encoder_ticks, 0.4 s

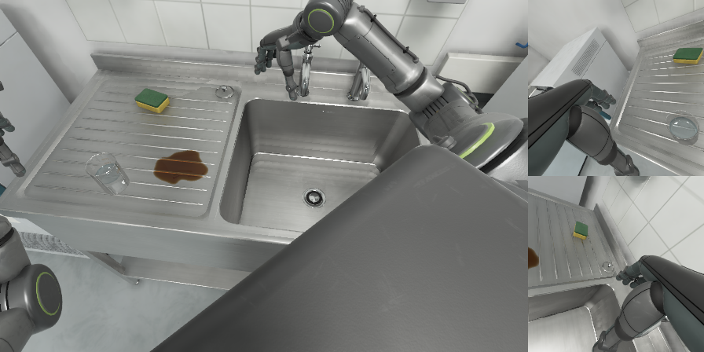R joints 20 56 121 50 -91 30, 581 -448 476, 1 1 -100, 100 1 1, 114, tips 18 -13 147, 25 124 148, 5 125 149, -15 125 145, -33 123 122. L joints 48 0 106 -4 -115 12, 704 130 511, 0 0 -100, -100 0 0, 114, tips 18 13 147, 25 -124 148, 5 -124 149, -15 -125 145, -33 -123 122. Torso joints 830. Camera 112 -47 932, 45 -35 -82, -61 -79 0
2277,2686,3429,2616,1007,2395,114,18,-13,147,25,124,148,5,125,149,-15,125,145,-33,123,122,2591,2043,3250,2001,743,2181,114,18,13,147,25,-124,148,5,-124,149,-15,-125,145,-33,-123,122,830

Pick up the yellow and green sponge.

2402,2522,3254,2522,1005,2225,114,18,-13,147,25,124,148,5,125,149,-15,125,145,-33,123,122,2591,2043,3251,2000,743,2180,114,18,13,147,25,-124,148,5,-124,149,-15,-125,145,-33,-123,122,830
